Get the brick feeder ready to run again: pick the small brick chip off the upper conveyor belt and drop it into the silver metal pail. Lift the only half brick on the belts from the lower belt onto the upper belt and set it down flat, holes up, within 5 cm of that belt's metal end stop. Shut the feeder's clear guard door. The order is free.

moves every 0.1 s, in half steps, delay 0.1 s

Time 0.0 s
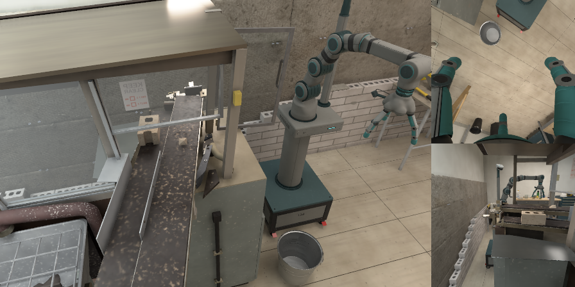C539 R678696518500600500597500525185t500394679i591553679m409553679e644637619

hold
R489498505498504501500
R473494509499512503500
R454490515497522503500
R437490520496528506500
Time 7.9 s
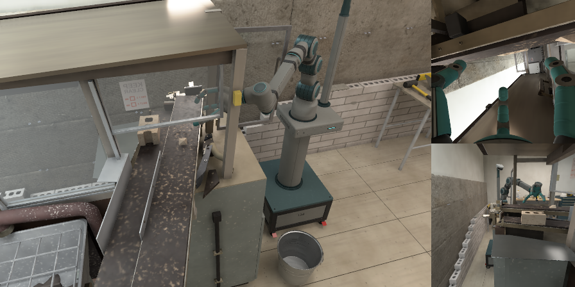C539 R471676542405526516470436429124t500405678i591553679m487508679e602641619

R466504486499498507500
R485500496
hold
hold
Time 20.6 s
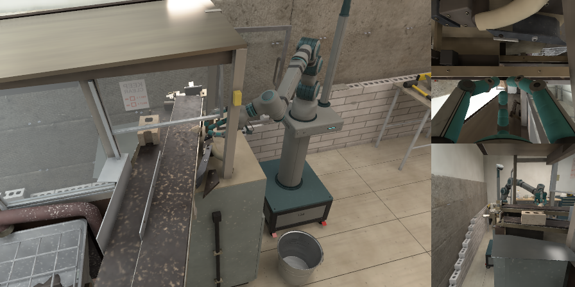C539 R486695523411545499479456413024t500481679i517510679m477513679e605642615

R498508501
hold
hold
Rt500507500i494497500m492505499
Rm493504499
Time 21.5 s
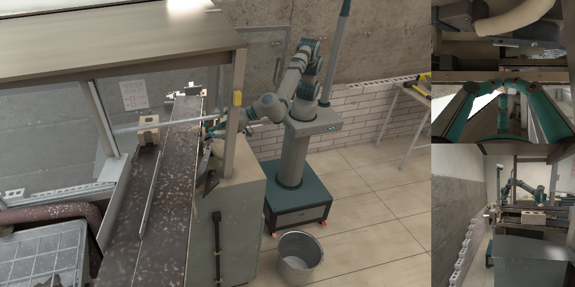C539 R486698523411546499478456413023t500488679i511507679m466520678e604643614

hold
hold
hold
hold
R489500500
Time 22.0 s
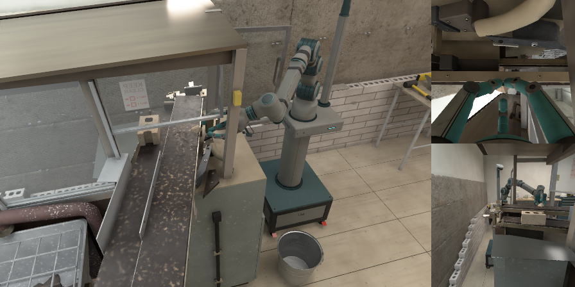C539 R486698523411546499478456413030t500488679i511506679m457525679e604643614

R478500500
R474500500
R476498499
R477500501
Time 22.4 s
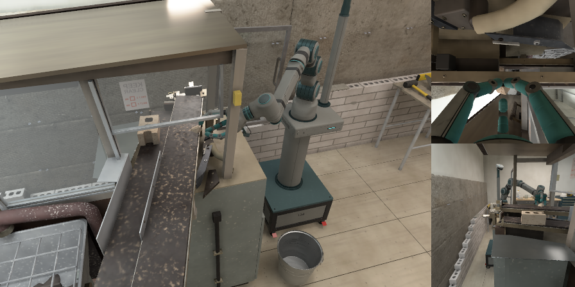C539 R482698523411546499478456413030t500488679i511506679m457525679e603644613

R478500500
R485498500
hold
hold
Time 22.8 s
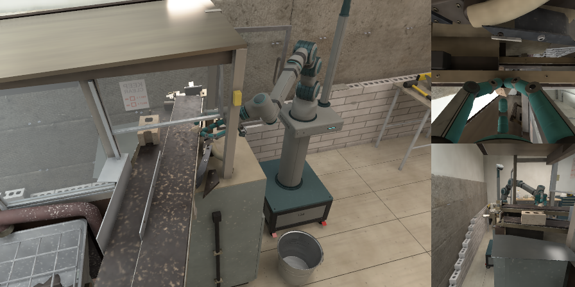C539 R478698523411546499478456413030t500488679i511506679m457525679e600645612

hold
Rm503498501
Ri499500499
hold
Rm503498501
Rm503498501
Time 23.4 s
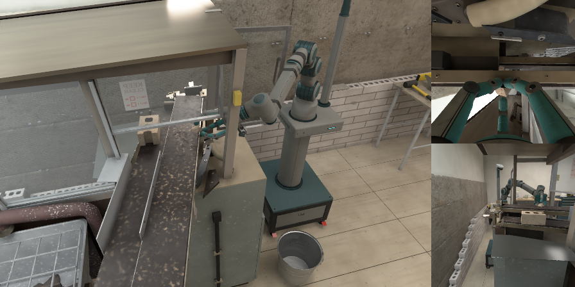C539 R478698523411546499478456413028t500488679i510506678m459524680e600645612

Ri501500501
Rm503498501
Rm503498501
hold
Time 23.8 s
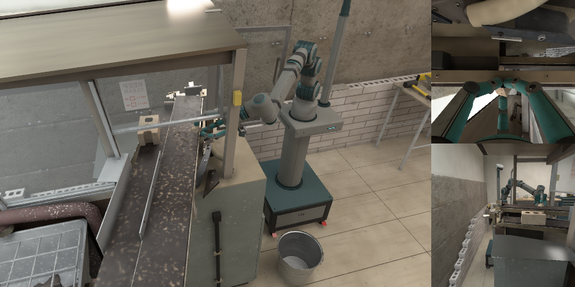C539 R478698523411546499478456413026t500488679i510506679m462522681e600645612

Ri500501500m503498501
Rm503498501
Rm503498501
Rm503499501
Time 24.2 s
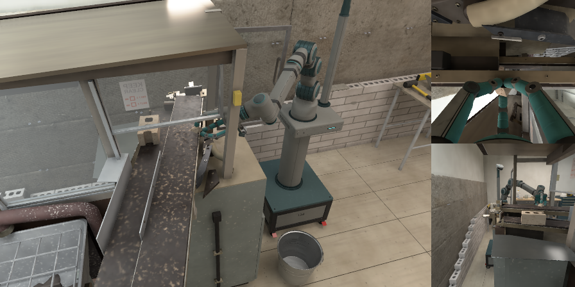C539 R478698523411546499478456413023t500488679i511506679m465520682e600645612

R500498500m503499501
R500496500i500500499m503499501
R500496500
R500494500m503498500
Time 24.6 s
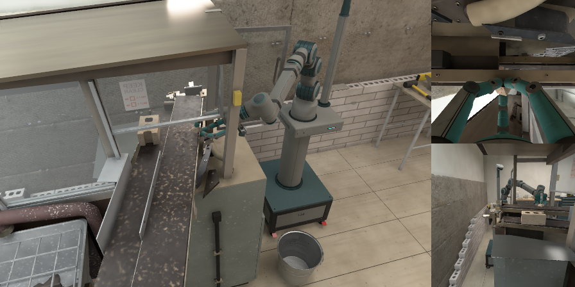C539 R478697523411546499478456413022t500488679i510506678m468519684e601645612

R500492500i500500501m503498500
R500492500i500500501m503498500
R500490500m504498500
R500488500m505497499
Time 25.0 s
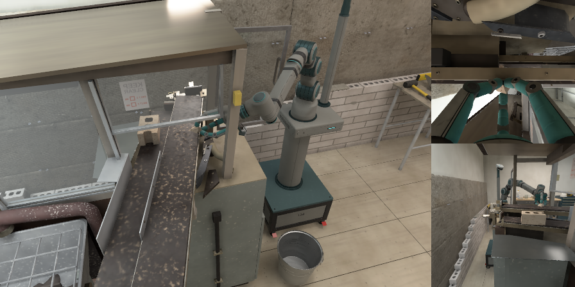C539 R478696523411546499478456413020t500488679i511506679m471517684e601645612

Rm505497499
Rm505497499
Rm505497499
Rm505497499
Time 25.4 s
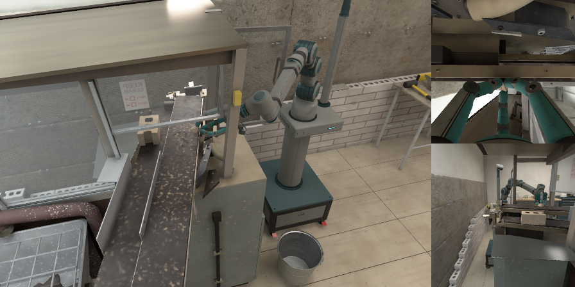C539 R478694523411546499478456413015t500488679i511506679m476514683e601645612

Rm506496498
hold
hold
hold
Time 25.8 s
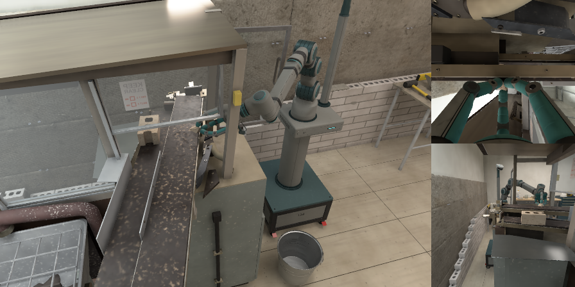C539 R478694523411545499479456413014t500488679i511506679m478512683e601645612

hold
Rt500498500i503501500m502499499
Rt500496500i503502500m497502500
hold
Rt500496500i503502500m497502500
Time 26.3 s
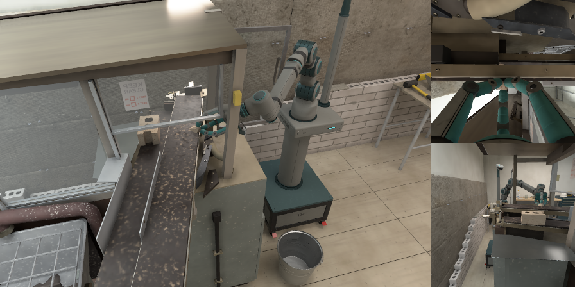C539 R478694523411545499479456413016t500486679i512507679m478513683e601645612

Rt500496500i503502500m497501500
R500498500i503502500m496502500
Ri502501500
Rm497502500
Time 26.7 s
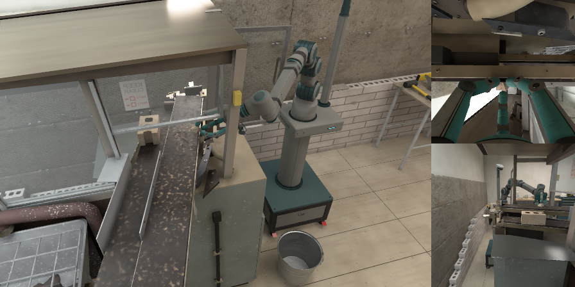C539 R478695523411546499478456413025t500481679i516509679m474515683e601645612

Rm497502500
hold
Rm497502499
Rm497502499
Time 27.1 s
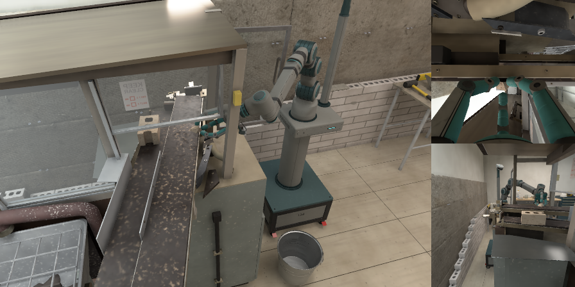C539 R478694523411546499478456413029t500480679i516510679m470517683e601645612

hold
R501496502m499501497
R507480501m501500497
R510462502498500501500
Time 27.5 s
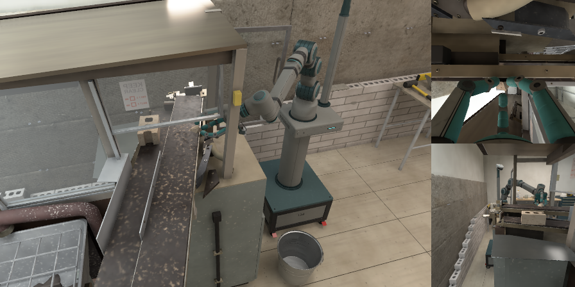C539 R478694523411546499478456413031t500480679i516510679m468519681e601644612

R497454503
R480460504
R463476505501500497500
R451492503
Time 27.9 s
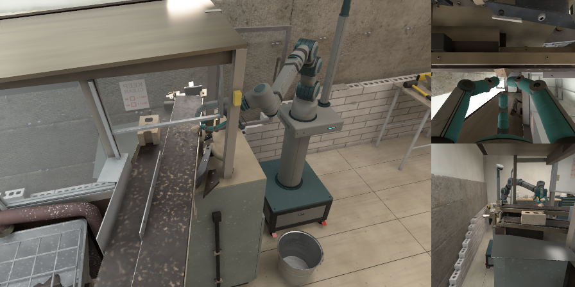C539 R477686524411545499479455413030t500480679i516510679m469518679e601643614

R447508503500502496500
R451520502499502494500
R463526500499502492500
R480528498501502491500
